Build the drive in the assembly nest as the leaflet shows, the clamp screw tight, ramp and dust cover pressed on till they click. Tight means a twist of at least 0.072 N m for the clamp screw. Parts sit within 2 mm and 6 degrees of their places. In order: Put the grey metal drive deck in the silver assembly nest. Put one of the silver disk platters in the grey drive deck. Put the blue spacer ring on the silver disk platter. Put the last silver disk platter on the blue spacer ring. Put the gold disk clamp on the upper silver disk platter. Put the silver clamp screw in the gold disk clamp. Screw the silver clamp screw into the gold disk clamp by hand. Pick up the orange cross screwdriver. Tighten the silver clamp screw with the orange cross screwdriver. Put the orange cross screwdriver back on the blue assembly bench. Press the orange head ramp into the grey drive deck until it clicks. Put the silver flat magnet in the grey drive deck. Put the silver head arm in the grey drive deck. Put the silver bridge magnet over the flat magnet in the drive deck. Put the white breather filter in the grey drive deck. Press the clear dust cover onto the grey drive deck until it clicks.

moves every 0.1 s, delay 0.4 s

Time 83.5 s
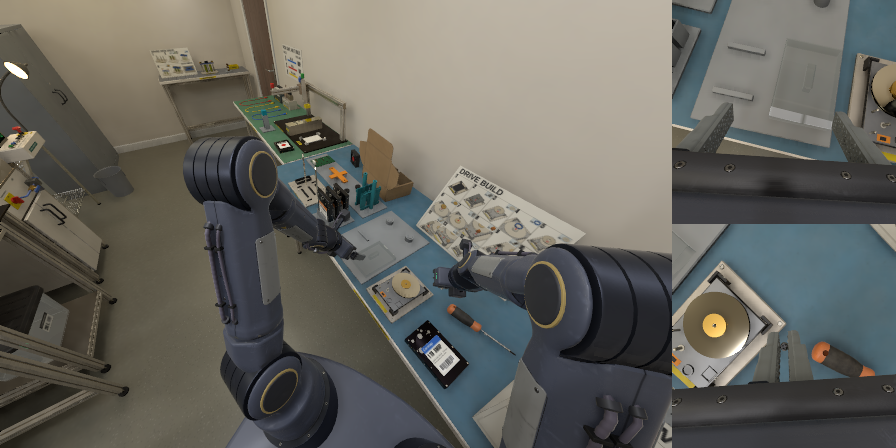C546 R581665342506593536599500484008e557551273 L514660375549576542565500424101e466547316

R485518506
R496513501
R500505499501499500500
hold
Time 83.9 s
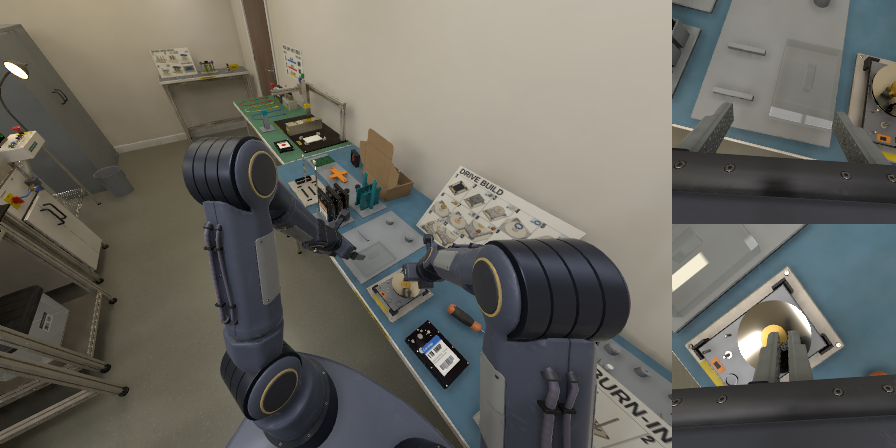C546 R562671352501593537600499499008e549556280 L514660375549576542565500424101e466547316

R501499498500500500500
hold
hold
hold
